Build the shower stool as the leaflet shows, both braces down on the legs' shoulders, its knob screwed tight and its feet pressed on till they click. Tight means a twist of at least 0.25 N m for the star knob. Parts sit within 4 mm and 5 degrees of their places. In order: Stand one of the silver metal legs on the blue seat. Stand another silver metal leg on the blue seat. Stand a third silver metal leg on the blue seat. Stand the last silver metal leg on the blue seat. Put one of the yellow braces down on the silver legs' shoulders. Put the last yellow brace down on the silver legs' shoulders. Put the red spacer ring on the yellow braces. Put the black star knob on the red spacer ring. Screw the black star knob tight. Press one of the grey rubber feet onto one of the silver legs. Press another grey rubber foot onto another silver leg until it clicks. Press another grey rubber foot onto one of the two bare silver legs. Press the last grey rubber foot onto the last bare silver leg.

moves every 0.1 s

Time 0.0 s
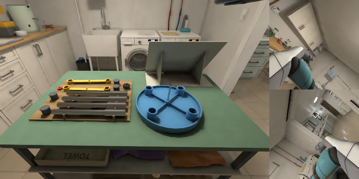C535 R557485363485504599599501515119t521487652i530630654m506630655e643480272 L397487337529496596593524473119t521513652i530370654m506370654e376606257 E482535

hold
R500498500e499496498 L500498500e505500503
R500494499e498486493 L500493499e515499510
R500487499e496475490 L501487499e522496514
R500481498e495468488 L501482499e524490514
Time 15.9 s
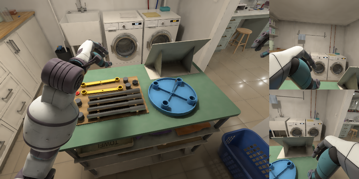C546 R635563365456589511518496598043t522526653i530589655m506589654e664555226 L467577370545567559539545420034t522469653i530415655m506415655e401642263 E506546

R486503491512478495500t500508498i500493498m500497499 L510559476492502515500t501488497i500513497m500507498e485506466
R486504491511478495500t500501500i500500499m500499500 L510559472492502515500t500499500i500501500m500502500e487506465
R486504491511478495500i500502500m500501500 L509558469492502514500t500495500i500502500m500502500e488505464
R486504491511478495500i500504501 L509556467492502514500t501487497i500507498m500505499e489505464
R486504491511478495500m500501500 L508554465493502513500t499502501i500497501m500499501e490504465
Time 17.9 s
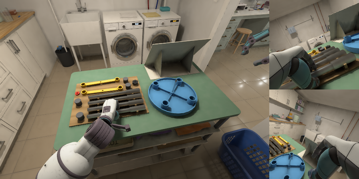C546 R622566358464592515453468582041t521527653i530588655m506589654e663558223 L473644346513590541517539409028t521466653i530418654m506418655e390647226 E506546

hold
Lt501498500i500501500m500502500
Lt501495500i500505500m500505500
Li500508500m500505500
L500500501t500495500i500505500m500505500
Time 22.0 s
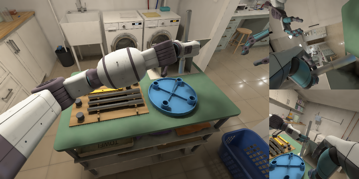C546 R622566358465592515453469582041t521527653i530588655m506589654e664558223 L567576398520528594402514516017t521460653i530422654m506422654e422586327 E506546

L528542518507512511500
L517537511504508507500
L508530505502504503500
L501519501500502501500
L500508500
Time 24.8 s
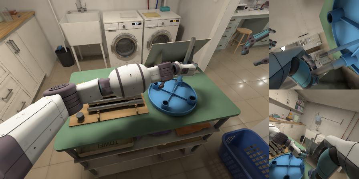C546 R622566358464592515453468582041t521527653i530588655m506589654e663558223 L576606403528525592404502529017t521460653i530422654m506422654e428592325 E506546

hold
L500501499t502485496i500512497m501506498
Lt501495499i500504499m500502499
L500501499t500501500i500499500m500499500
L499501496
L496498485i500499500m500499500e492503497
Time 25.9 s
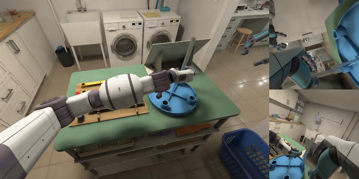C546 R622566358464592515453468582041t521527653i530588655m506589654e664558223 L565604386523530593403513520025t521464653i530419655m506419655e418605316 E506546

L461501485489484485500
L460500486490484484500
L460501486490483484500
L459500486490483484500
L460500486490483484500
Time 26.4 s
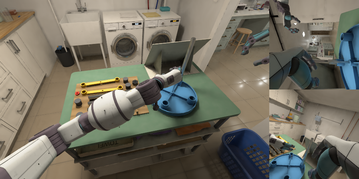C546 R622566358464592515453468582041t521527653i530588655m506589654e663558223 L544605379509545589409540488027t521465653i530418655m506418655e412627295 E506546

L460501486490484484500
L460502486489484484500e500528460
L459504486489484484500e501525461
L459506486489483485500e503524459
L459509486489483485500e505523458
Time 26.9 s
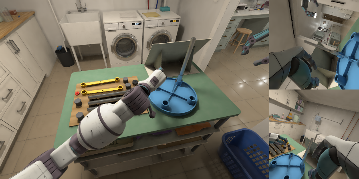C546 R622566358464592515453468582041t521527653i530588655m506589654e663558223 L524607372502560580428556460027t521465653i530418655m506418655e410640274 E506546

L460510487489483485500e505521459
L459513487489484485500
L459513487489484485500
L459516487489483484500
L458517487489483484500
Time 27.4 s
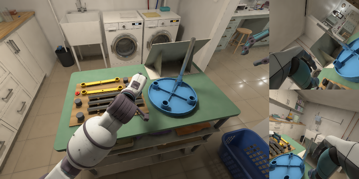C546 R622566358464592515453468582041t521527653i530588655m506589654e664558223 L501614364501577564463560429027t521465653i530418655m506418655e411649253 E506546

L458517487489484485500e505512462
L458517486489484485500e505509465
L458518487488484485500e506508466
L459517487489484486500e508507469
L462515488490485487500e508505472
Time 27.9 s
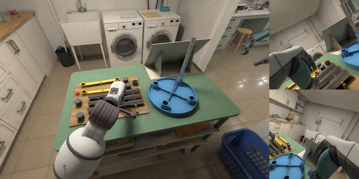C546 R622566358464592515453468582041t521527653i530588655m506589654e664558223 L480623357508587549500549413027t521465653i530418655m506418655e413654235 E506546

L469513490491488489500
L477509494493491492500
L487507497496495496500
hold
hold
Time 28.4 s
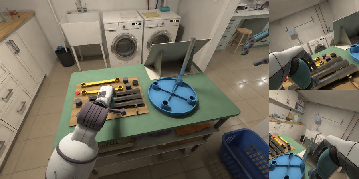C546 R622566358464592515453468582041t521527653i530588655m506589654e663558223 L470627354514590541517539409027t521465653i530418655m506418655e414655228 E506546

hold
L501510502
L501521505
L502529506
L502529507
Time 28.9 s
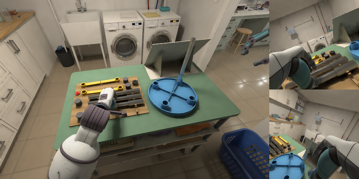C546 R622566358464592515453468582041t521527653i530588655m506589654e663558223 L470634355513590541517539409027t521465653i530418655m506418655e415655225 E506546

L502528506e499500489
L501524505e498500491
L501514503e499500495
Le500500497
Lt501501501
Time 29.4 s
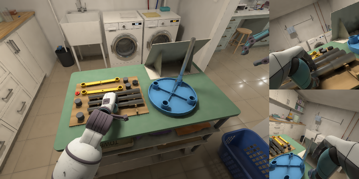C546 R622566358464592515453468582041t521527653i530588655m506589654e663559223 L471644357513590541517539409027t521465653i530418655m506418655e415655221 E506546

Lt501499501i500502500m500502500
Lt501496500i500505500m500505500
Lt501495500i500505500m500505500
Lt500495500i500506500m500505500
Lt500501500i500501500m500502500
L500498500t501492498i500506498m500503499
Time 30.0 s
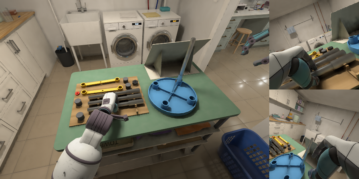C546 R622566358464592515453468582041t521527653i530588655m506589654e663559223 L471644357514590541517539409021t521464654i530422655m506423655e415655221 E506546

L500494500t502482495i500511496m500505498
L500485500t503475492i500515495m501507497
L500477500
L500473500500499500500t502476492i499516495m501508497
L500475500e501500517
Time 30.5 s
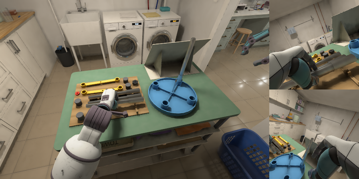C546 R622566358464592515453468582041t521527653i530588655m506589654e663559223 L471636357513590541517539410018t521461653i531423655m506423655e416656225 E506546

L500485500e499500512
Le499500505
hold
L500499500
L501498500500501500500
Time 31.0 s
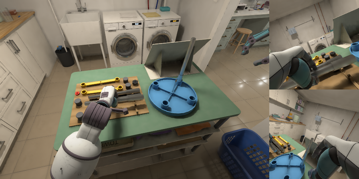C546 R622566358464592515453468582041t521527653i530588655m506589654e663558223 L471632357513590541517539410018t521461653i530423655m506423655e416655228 E506546

L506490500502502502500
L513481500504505504500
L525475501507509508500
L536473501509513511500
L543472501511515513500
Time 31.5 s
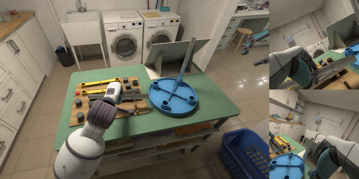C546 R622566358464592515453468582041t521527653i530588655m506589654e664558223 L481622358509587548502548412018t521461653i530424655m506423655e416654236 E506546

L545471501512516514500e493493531
L546473501513517515500t504477492e492491534
L545475501513517515500e493490535
L545478501512517514500e494490535
L545479502512517514500e494487536
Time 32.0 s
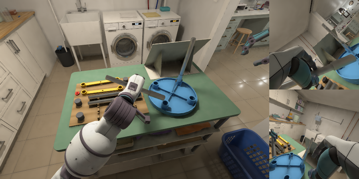C546 R622566358464592515453469582041t521527653i530588655m506589654e663558223 L503608358503576565465562430018t522461653i530423655m506423655e414650253 E506546

L546483502512518514500e494486536
L545485502512518514500e494485536
L545488501512517514500e495484537
L544489502513517514500
L544490502512518514500
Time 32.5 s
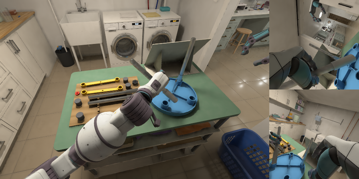C546 R622566358464592515453468582041t521527653i530588655m506589654e663558223 L527600359506560580432561459018t522461653i530423655m506423655e413642272 E506546

L544490503512518514500
L544489503512517514500
L544490503512517514500e500468546
L544490503512518514500
L543490503512518515500
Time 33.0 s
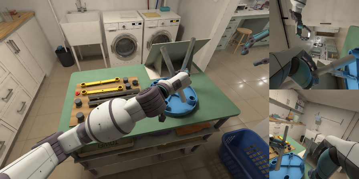C546 R622566358464592515453468582041t521527653i530588655m506589654e663558223 L550594360517543588411545495017t522461653i530423655m506423655e414628294 E506546

L543490503511518515500
L544489503511518514500
L544489504511518514500
L543489504512517515500
L540489504511516514500
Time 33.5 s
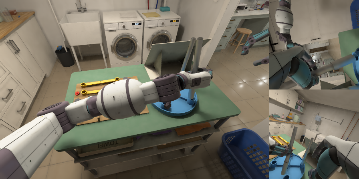C546 R622566358464592515453469582041t521527653i530588655m506589654e663558223 L573589361534530589406517530017t522461653i530423655m506423655e421605316 E506546

L535493503509514512500
L524505502506510508500
L513516501502506505500
L504516501500503502500
L501505501
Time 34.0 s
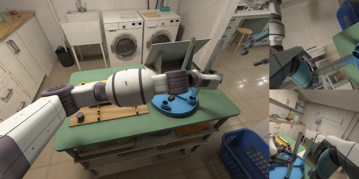C546 R622566358464592515453468582041t521527653i530588655m506589654e663558223 L584592362543525587410501544017t522461653i530423655m506423655e426593325 E506546

hold
hold
L500503498499500501500
L500507498499500502500
L500506498
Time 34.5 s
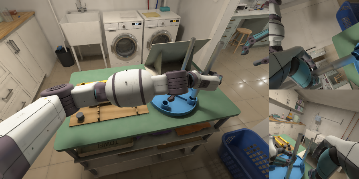C546 R622566358464592515453468582041t521527653i530588655m506589654e663558223 L584593361543527586410501545017t522461653i530423655m506423655e426593325 E506546

hold
hold
hold
L499503500499500500500
L499507500
L499509500t502478493i499517494m500508496
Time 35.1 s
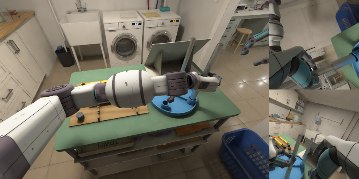C546 R622566358464592515453468582041t521527653i530588655m506589654e663558223 L584595361543528586410501545017t522461653i530423655m506423655e425594324 E506546

L500510500
L500514500e499504498
L500519500e499508496
L500521500e499512493
L500521500e500514492
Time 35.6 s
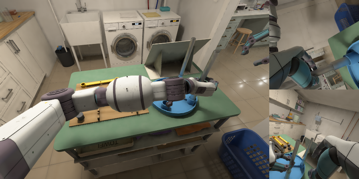C546 R622566358464592515453468582041t521527653i530588655m506589654e663558223 L584603361543528586410501545017t522461653i529423655m506424654e425597322 E506546

L500513500e500508495
Le500504498
hold
L500501500
Lt502483495i500513496m500506498
L500501500t501494499i500504499m500502500
L500501499t500501500i500499500m500499500
L499501499
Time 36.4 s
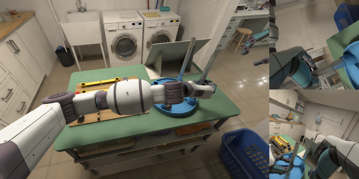C546 R622566358464592515453468582041t521527653i530588655m506589654e663558223 L584606361543528586410501545019t521462653i529423655m506423655e425600321 E506546

L498500496i500499500
L493497486t501500500m500499500
L486495474i500499500
L473496470497496496500t500503500i500497500m500497500
L462499474493491492500i500496500
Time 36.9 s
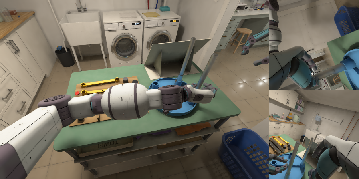C546 R622566358464592515453468582041t521527653i530588655m506589654e663558223 L578605352542528586410503543023t522464653i529420655m506421655e419604317 E506546

L457504486490486488500
L457506499489483486500m500499500
L458510506488482485500i500500499
L458510507488482484500
L457509506488482484500
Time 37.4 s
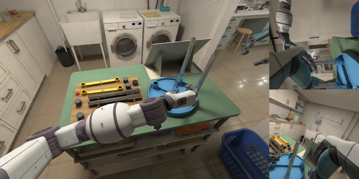C546 R622566358464592515453468582041t521527653i530588655m506589654e663558223 L556608351527539588406531514028t521466653i529418654m506418655e408627293 E506546

L456509506489482485500
L456508506489482485500e494530449
L457509507488482485500
L457509508488482485500
L457509507488482485500
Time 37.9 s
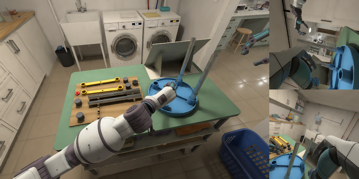C546 R622566358464592515453468582041t521527653i530588655m506589654e664558223 L533613355513554583419554478028t521466653i529418654m506418655e405641268 E506546

L456508507488482485500
L456508507488482485500
L456508508488482486500
L456509508488481486500e510512467
L456508508488481485500e511511471
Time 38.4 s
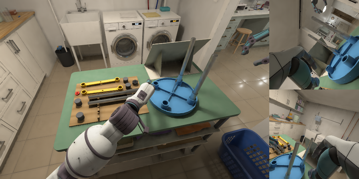C546 R622566358464592515453468582041t521527653i530588655m506589654e663558223 L510618358506570572446563444028t521466653i529418654m506418655e407649249 E506546

L456509508488482485500
L455509508488482486500
L455508508488482486500
L455509508487482486500
L455509508487482485500
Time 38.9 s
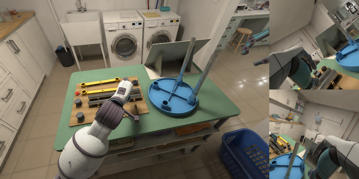C546 R622566358464592515453468582041t521527653i530588655m506589654e663558223 L487623362507583556483556419028t521466653i529418654m506418655e412653238 E506546

L457508508488483486500e514504493
L459508507489484487500e512503497
L466506506491486490500e511502500
L475506505493489492500
L486502503496494496500
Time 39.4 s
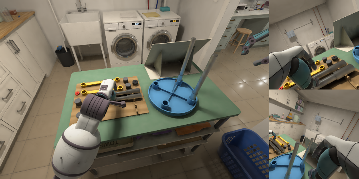C546 R622566358464592515453468582041t521527653i530588655m506589654e664558223 L469627365513589543515541410028t521466653i529418654m506418655e418655236 E506546

hold
hold
hold
L501510503
L501521505
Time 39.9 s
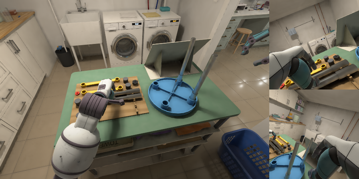C546 R622566358464592515453468582041t521527653i530588655m506589654e663558223 L468628365513590541517539410028t521466653i529418654m506418655e418655236 E506546

L502529506
L502530506
L502528506
L501524505
L501514503
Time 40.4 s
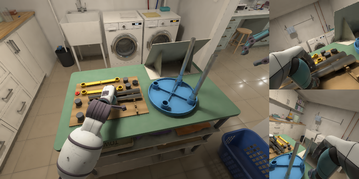C546 R622566358464592515453468582041t521527653i530588655m506589654e663558223 L469642368513590541517539409028t521466653i529418654m506418655e419656230 E506546

L500505501
hold
Lt500499500m500502500
Lt500495500i501504500m500505500
Lt500492500i501508500m500505500
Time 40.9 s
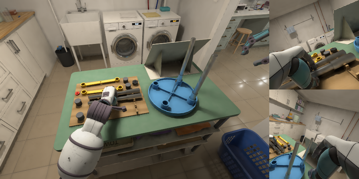C546 R622566358464592515453468582041t521527653i530588655m506589654e663558223 L469644369513590541517539409023t521464653i530420654m506421655e419656229 E506546

L500500500t500496500i500509500m500506500
Lt500500499i500499500m500501500
L500498500t501491497i499503498m500503498
L500494500t502482495i500509497m500505497
L500484500t502476492i500514495m500508496e499499510
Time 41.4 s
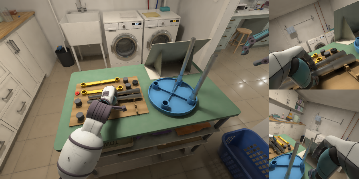C546 R622566358464592515453468582041t521527653i530588655m506589654e663558223 L469642369513590541517539410018t521461653i530422654m506422655e419656230 E506546

L500477500t502478493e499498515
L500474500m501509497e500498516
L500476500i499513496e502498515
L500484500e502499510
Le501499505
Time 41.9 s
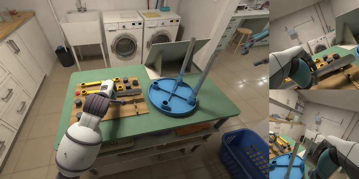C546 R622566358464592515453468582041t521527653i530588655m506589654e663558223 L469631369513590541517539409018t521461653i530423654m506423655e419655236 E506546

hold
hold
L503492501501501502500
L508484503503504504500
L515481506506508508500
L521485507508512512500
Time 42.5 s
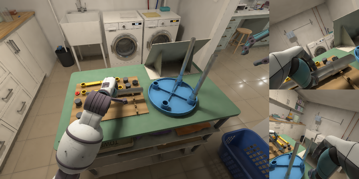C546 R622566358464592515453468582041t521527653i530588655m506589654e663558223 L472626370510589545509544411018t521461653i530423654m506423655e418654240 E506546

L525485509510514514500
L527484509511515515500
L527484510511515515500e477488524
L527484510511516515500
L526484510511516515500
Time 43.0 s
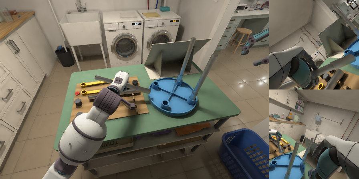C546 R622566358464592515453468582041t521527653i530588655m506589654e663558223 L484619375501581558478557421018t521461653i530423654m506423655e408649252 E506546

L526484509511516515500
L527484509511516515500
L527484510510516515500
L526484510510516515500
L525484510511516515500
